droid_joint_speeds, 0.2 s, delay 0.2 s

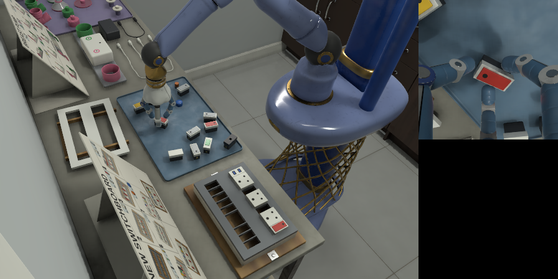R joints 33 46 22 88 -21 50 -128, 559 -164 40, 0 -1 -100, -58 82 0, 36, tips 0 -26 146, 22 13 146, -22 13 146. Torso joints 523. Base. Camera 891 678 927, -36 -57 -74, -87 49 5

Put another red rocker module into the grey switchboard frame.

[0.00, 0.00, 0.00, 0.00, 0.00, 0.00, 0.00, 0.80, 0.000, 0.025, 0.000, -0.021, -0.011, 0.000, 0.020, -0.011, 0.000, 0.000, 0.000, 0.000, 0.00]
